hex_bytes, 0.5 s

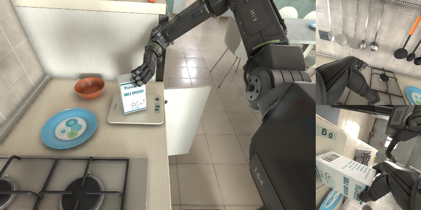R -67 354 499, -80 48 -36, 42 1 -91, 44, tips 14 8 106, 18 65 105, 4 65 105, -10 61 102, -24 65 92. L -167 266 4, -36 61 70, 89 0 45, 81, tips 13 10 103, 18 -89 104, 3 -89 105, -11 -90 102, -24 -88 86. Camera 883, 4 69 72, 100 -6 0

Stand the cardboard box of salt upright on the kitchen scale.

86080482D8087DB7EEA427EA7F480B8008008008008008008008008008008008008018057FC800800800000800800800800800800800800800800800800800800800
